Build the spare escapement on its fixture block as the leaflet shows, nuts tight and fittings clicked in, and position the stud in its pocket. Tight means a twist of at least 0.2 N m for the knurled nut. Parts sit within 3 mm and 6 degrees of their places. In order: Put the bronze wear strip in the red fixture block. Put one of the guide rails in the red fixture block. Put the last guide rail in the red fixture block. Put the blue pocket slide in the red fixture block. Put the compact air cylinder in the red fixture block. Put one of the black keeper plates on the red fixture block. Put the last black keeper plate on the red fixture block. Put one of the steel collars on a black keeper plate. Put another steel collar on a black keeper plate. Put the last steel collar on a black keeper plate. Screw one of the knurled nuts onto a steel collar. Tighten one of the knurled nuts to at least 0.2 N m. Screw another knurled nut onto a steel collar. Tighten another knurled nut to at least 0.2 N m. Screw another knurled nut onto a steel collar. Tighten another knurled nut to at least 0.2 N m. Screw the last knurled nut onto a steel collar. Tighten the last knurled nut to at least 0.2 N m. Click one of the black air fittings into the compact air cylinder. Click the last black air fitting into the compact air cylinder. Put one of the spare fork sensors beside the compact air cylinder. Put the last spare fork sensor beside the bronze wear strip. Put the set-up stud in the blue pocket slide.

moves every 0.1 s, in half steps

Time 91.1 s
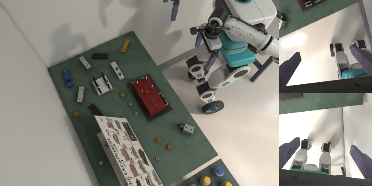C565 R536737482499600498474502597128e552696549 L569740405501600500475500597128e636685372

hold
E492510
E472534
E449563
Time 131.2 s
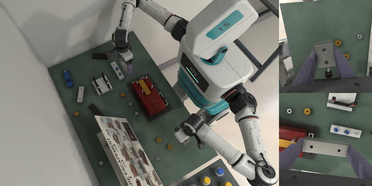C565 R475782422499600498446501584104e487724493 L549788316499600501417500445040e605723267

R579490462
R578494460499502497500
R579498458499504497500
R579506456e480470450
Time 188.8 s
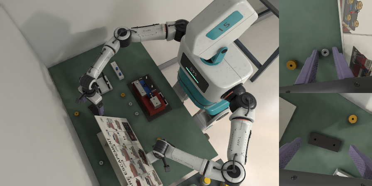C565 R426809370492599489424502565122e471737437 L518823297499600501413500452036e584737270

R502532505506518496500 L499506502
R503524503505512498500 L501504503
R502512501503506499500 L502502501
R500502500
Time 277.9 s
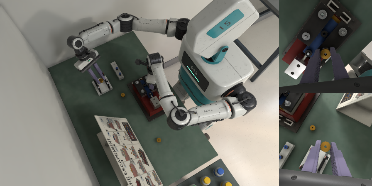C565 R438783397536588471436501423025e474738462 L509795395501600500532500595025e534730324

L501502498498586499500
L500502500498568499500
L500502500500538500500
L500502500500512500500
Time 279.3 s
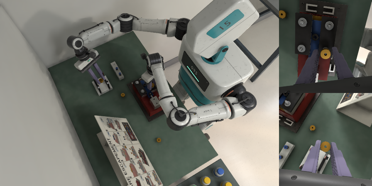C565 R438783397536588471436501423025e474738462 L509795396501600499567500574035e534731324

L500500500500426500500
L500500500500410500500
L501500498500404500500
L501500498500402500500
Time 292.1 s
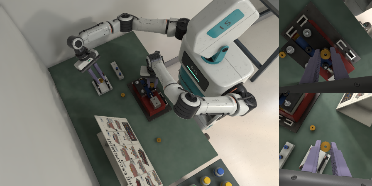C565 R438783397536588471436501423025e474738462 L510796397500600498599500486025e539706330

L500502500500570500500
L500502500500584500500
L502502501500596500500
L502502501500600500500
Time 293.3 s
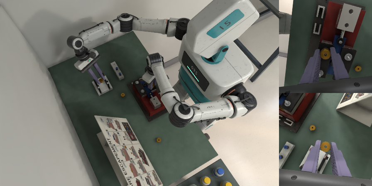C565 R438783397536588471436501423025e474738462 L512796395499600501430500428025e535720325

L502502501500600500500
L502502501500600500500
L502502501500600500500
L500502500500600500500
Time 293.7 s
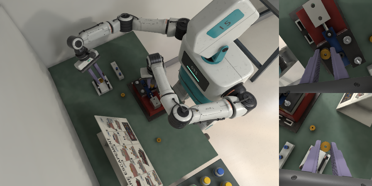C565 R438783397536588471436501423025e474738462 L512796394499600501400500497025e535723325

L500500500498600499500
L500500500498600499500
L500500500500600500500
L500500500500600500500
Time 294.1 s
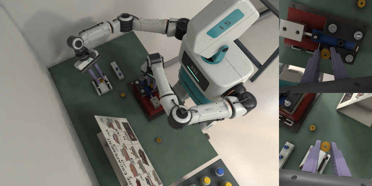C565 R438783397536588471436501423025e474738462 L510796394500600501426500567025e534726324

L500500500500600500500
L500500500500600500500
L500500500498600499500
L500500500498600499500
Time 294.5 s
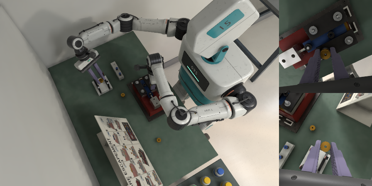C565 R438783397536588471436501423025e474738462 L509796394501600500493500600025e534729324

L500500500498600499500
L502500501498602499500
L502498501498598499500
L502500501498586499500
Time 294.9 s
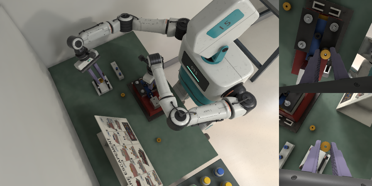C565 R437783397536588471436501423025e474738462 L509796396501600500563500578025e534730324

L502500501498568499500
L502500501500538500500
L502500501500512500500
hold
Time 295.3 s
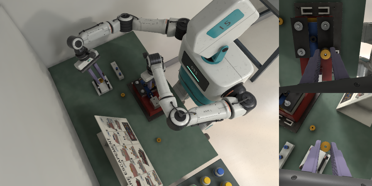C565 R437783397536588471436501423025e474738462 L509796396501600499580500560025e534731324

hold
L502500501500500500514
L502500501500500500509
hold
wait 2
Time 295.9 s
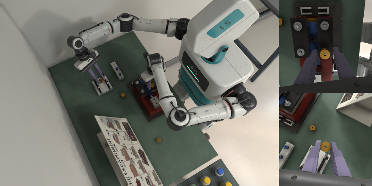C565 R438783397536588471436501423025e474738462 L509796396501600499580500560034e534731324

hold
hold
hold
L498500499500492500500
L500500500500476500500
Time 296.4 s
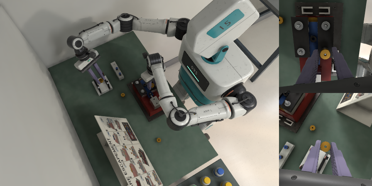C565 R438783397536588471436501423025e474738462 L509796396501600499577500564034e534731324

L500500500500458500500
L500500500500440500500
L500500500500422500500
L500500500500410500500
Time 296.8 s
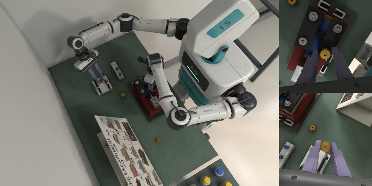C565 R438783397536588471436501423025e474738462 L509796395501600500536500593034e534730324

L500498500500402500500
L500498500500400500500
L500500500500400500500
L500500500500400500500
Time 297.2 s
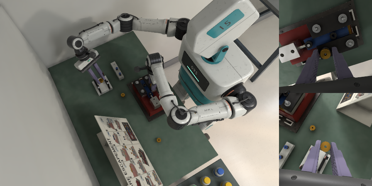C565 R438783397536588471436501423025e474738462 L510796394501600500461500592034e534728324

L500500500500400500500
L500500500500400500500
L500500500500400500500
L498500499502400501500
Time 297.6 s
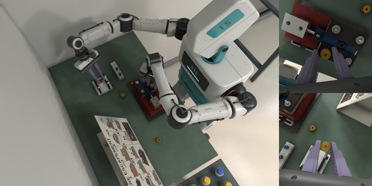C565 R438783397536588471436501423025e474738462 L511796394500600501408500539034e534726325

L499500502502400501500
L500500500500400500500e503480503
L500500500500400500500
L500500500500400500500
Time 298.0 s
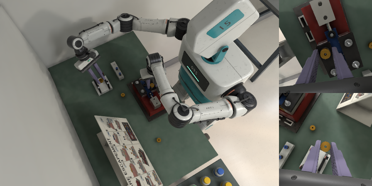C565 R438783397536588471436501423025e474738462 L512796395500600501407500464034e535723325

L500500500500400500500
L500500500500400500500
L500500500499400502500
L500500500499400502500
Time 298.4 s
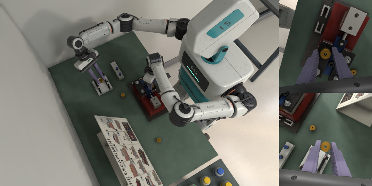C565 R438783397536588471436501423025e474738462 L512796396498600500458499409034e535719326

L502500501500400500500
L500500500500400500500
L500500500500400500500
L501500498500400500500
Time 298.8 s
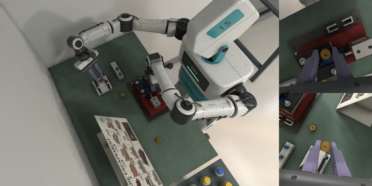C565 R438783397536588471436501423025e474738462 L511796397499600499533499406034e536715327

L501500498500400500500
L503500499500400500500
L502500501499402502500
L500500500500400500500
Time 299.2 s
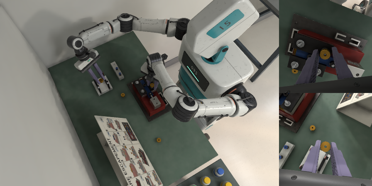C565 R438783397536588471436501423025e474738462 L510796397499600498589500454034e538710328

L500500500500408500500
L500498500500422500500
L500498500500448500500
L499498502502476501500
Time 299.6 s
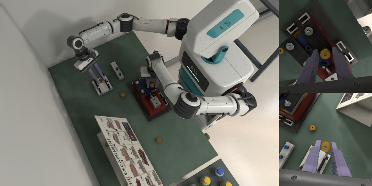C565 R438783397536588471436501423025e474738462 L509796397500600499600500503034e539706330

L500500500500494500500
hold
L500500500500502500466
hold
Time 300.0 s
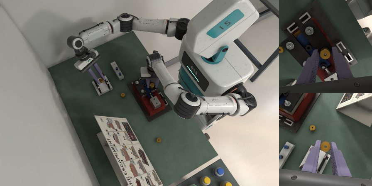C565 R438783397536588471436501423025e474738462 L509796397500600499600500504034e539706330

hold
hold
hold
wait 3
L502502501500516500500
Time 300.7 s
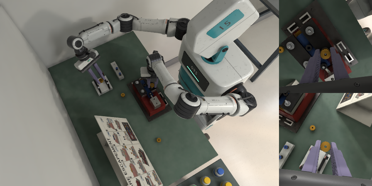C565 R438783397536588471436501423025e474738462 L509796397500600499600500502025e539706330

L503502499500534500500
L503502499500552500500
L502504501500570500500
L502504501500586500500
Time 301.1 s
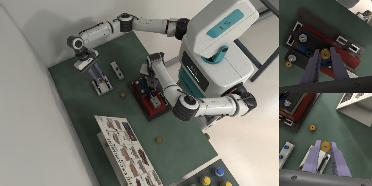C565 R438783397536588471436501423025e474738462 L510796397499600499591500458025e538709328

L502502501498596499500
L502504501498600499500
L502504501500602500500
L502504501501600498500
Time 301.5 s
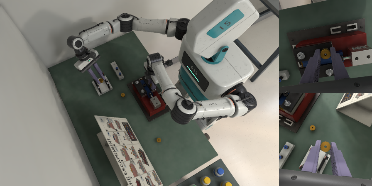C565 R438783397536588471436501423025e474738462 L511796397498600499537500407025e537714327

L502502501499600497500
L502502501498602499500
L502502501500602500500
L502502501499600497500
